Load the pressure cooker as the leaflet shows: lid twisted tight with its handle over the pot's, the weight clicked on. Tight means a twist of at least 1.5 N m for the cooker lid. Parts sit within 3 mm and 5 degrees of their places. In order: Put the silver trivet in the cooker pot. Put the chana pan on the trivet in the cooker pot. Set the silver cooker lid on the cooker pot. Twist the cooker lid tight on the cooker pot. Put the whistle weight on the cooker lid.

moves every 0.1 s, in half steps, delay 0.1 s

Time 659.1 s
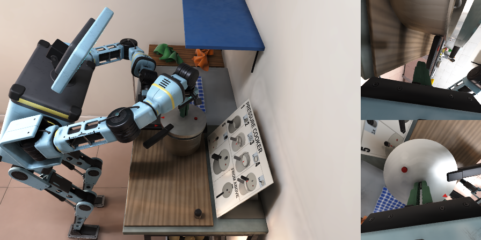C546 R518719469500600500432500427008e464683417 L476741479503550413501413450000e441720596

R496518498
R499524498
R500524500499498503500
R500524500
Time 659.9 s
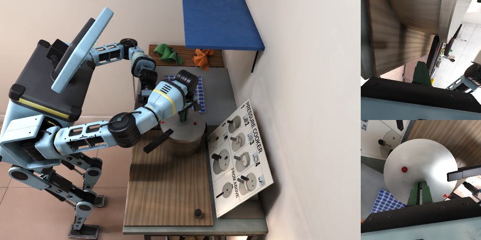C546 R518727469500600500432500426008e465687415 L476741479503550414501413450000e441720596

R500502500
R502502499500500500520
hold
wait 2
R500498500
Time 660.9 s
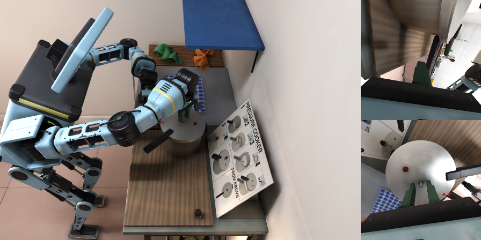C546 R517722468500600500432500426028e464684414 L476741479503550413501413450000e441720596

R459460438e485472418
R449488423
R446506415
R448516414500502500500 L501502497
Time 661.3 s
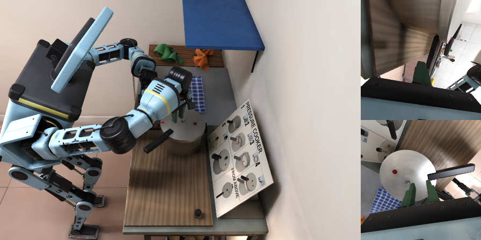C546 R508716454500600500432500426028e460680393 L476741479503550413501413450000e441720596

R452530417 L500500488
R455546422 L501500478
R467560438 L500502472
R479566459 L501502474
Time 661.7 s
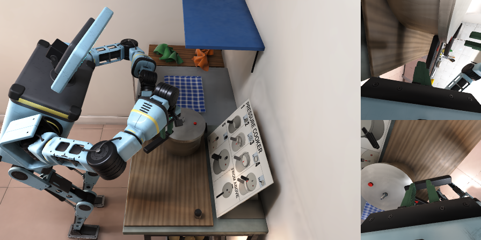C546 R498723437501600500432501427028e454686373 L476741476503550414501413450000e443720593

R490556478 L501502486
R495540491 L500500496
R499520498e498502497
hold
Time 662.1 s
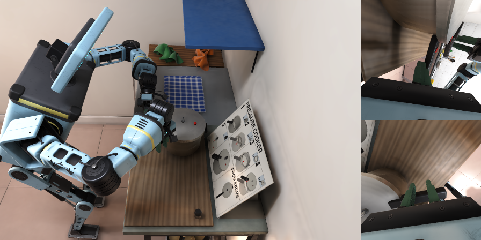C546 R496734432500600500432500427028e453691369 L476741473503550414501413450000e445720592

hold
hold
hold
hold
R482500513500508500500 L501500497
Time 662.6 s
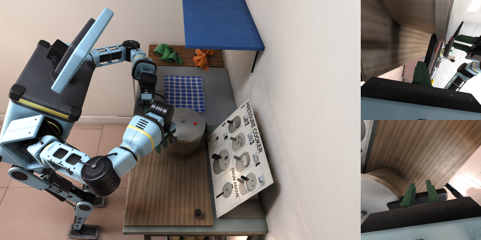C546 R496734432500600500432500427028e453690369 L476741473503550414501413450000e445720592

R465500527500516500500 L500500496
R462500534500524500500
R463498535501530502500
R465498536501532502500
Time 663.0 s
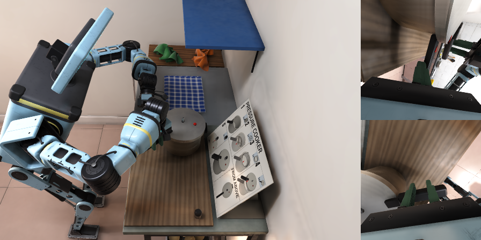C546 R490734437500600500424500435028e453689370 L476741472503550414501413450000e445720591

R467500540500534500500
R470500540500534500500
R472500539500534500500
R476500542500534500500
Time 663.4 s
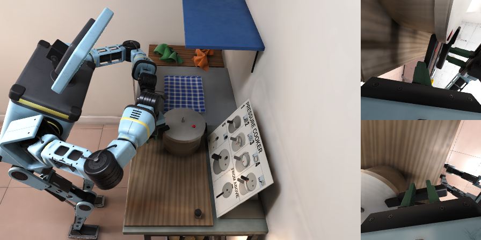C546 R482734446500600500409500459028e455687375 L476741472503550414501413450000e445720591

R478500545500532500500e511482531
R481500548500532500500e511480535
R484500548500534500500
R488500546503532501500 L501500497
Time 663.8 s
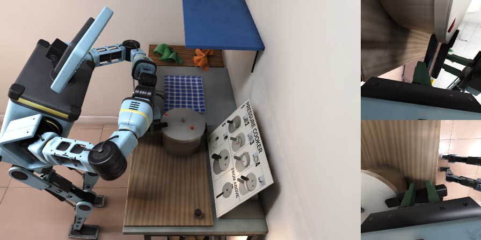C546 R478734454500600499402500480028e457684381 L476741473503550414501414450000e445719591

R492500542503526501500
R495500535502520499500
R497500527502514499500
R500500516502508499500
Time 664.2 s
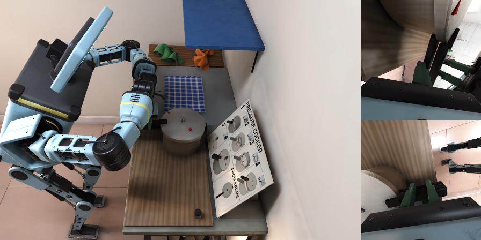C546 R476734463500600499400500501028e459682388 L476741473503550414501414450000e445719592

hold
hold
R503494494 L501488509
R501488478503500501526 L499474531
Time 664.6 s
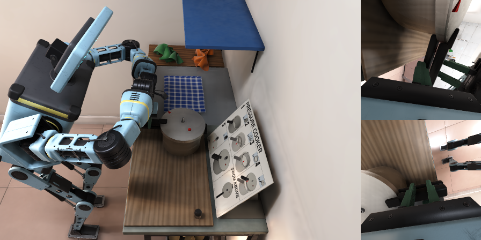C546 R476734463500600499400500503028e459682389 L476741474503551414501414449000e444719592

R504476475 L498460561
R510468478 L496454581
R527468463 L495460572
R544478440 L499474549
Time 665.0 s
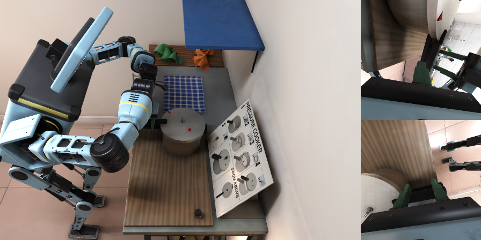C546 R477729458500600500400500503054e457681383 L476732487504550414501413450000e435717602

R555496420500498500500e479508452 L500488523
R558512413 Le496492505
R558518413
R557522414499498498500
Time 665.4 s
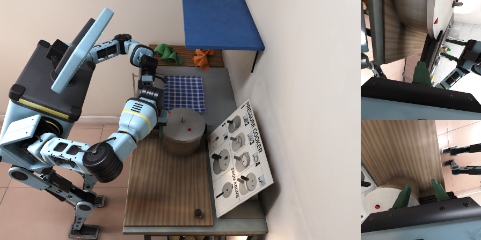C546 R488728444500600500400500502054e453683375 L476730492503550414502413450000e433716604

R556528417 L500502500
R558526416500498500500
R554526418
R551526417500498500500
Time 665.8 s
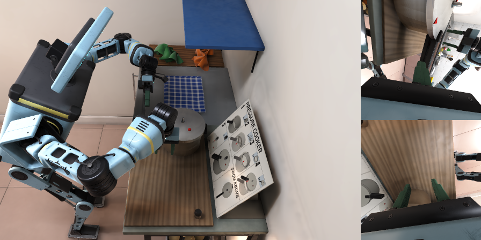C546 R502734422500600500400500501054e450690365 L476730492503550413501413450000e433716604

R550528415
R552528414499498498500
R557526414e500510496
R560526417499498498500
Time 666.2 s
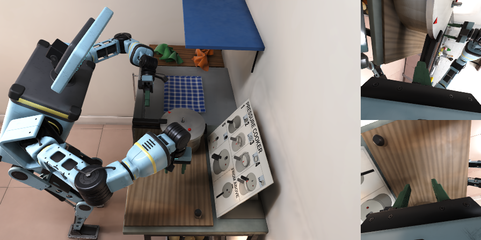C546 R511739406500600501400500499054e449693362 L476730492503550414501413450000e433716604

R561526418
R561530418498498501500
R559528422
R553526432499498498500
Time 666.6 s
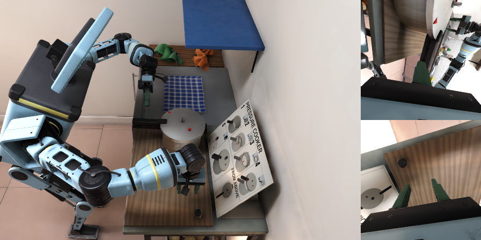C546 R524745388499600500400499498054e451696365 L476730492503550414501413450000e433716604

R540518449
R526510469
R514504485
hold
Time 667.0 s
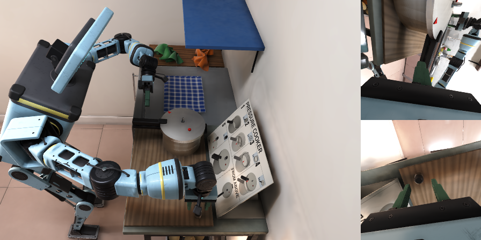C546 R533750376500600500400500497054e457700373 L476730492503550414501413450000e433716604

hold
hold
hold
hold
hold
